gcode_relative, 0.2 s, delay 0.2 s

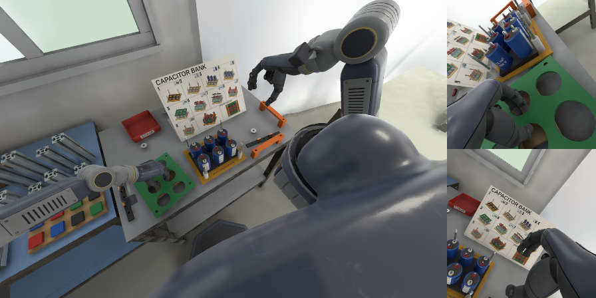R 347 -341 343, 15 15 -98, 99 0 15, 57, tips 15 11 124, 24 83 125, 6 83 125, -10 40 66, -21 39 59. L 420 50 34, 0 0 -100, -19 98 0, 18, tips 16 -29 124, 24 -62 126, 6 -63 125, -10 -40 66, -21 -39 59. Base. Head -33 57. Camera 91 -40 627, 45 -30 -84, -55 -83 0

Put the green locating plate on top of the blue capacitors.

T1 G91 G1 X0.0 Y0.0 Z0.0 A0.0 B0.0 C0.0 S57.2
T2 G91 G1 X0.0 Y0.0 Z0.0 A0.0 B0.0 C0.0 S1.4
T2 M100 (thumb) 1.5 -11.3 -2.8
T2 M100 (index) -0.7 8.8 -1.9
T2 M100 (middle) 0.1 0.6 -1.6
